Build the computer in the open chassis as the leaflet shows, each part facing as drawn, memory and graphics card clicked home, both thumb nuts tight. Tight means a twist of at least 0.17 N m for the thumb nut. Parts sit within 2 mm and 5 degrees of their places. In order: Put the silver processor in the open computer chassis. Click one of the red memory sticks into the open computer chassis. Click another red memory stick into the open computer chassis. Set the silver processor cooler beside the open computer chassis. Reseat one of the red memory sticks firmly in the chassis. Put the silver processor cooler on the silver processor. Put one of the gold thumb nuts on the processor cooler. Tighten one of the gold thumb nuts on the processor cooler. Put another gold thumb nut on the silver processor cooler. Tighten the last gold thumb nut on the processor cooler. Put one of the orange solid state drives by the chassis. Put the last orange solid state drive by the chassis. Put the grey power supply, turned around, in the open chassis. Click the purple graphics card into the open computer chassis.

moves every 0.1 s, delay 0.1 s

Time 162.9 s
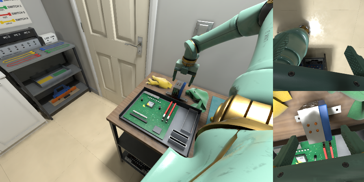C542 R567605389500600500584500446084e585507333 L376586172499600500432499573110e425505125 E457543

hold
hold
hold
R500503500
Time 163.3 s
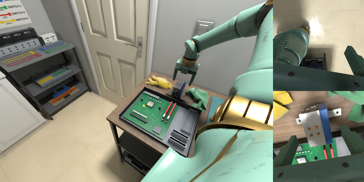C542 R568605390500600500584500446084e585507333 L376586172499600500432499573110e425505126 E457543

R500507501500500500494
R500513501
R500517501500500500495
R500518500500500500500
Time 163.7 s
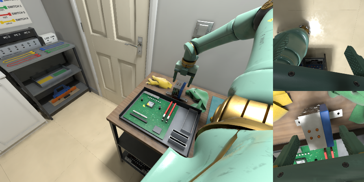C542 R568609390500600500584500446072e585509334 L376586172499600500432499573110e425505126 E457543

R500517500
R499514500
R500510500
hold
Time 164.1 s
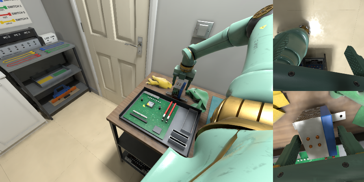C542 R567615391501600500584499446072e585515336 L376586172499600500432499573110e425505126 E457543

R500501500500500500497
hold
hold
hold
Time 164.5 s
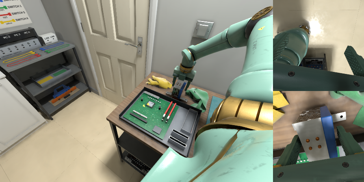C542 R567616391501600500584499446069e585515336 L376586172499600500432499573110e425505126 E457543

hold
R500500500500500500460
R500500500500500500460
R500500500500500500490
R500500500500500500490
R500500500500500500490
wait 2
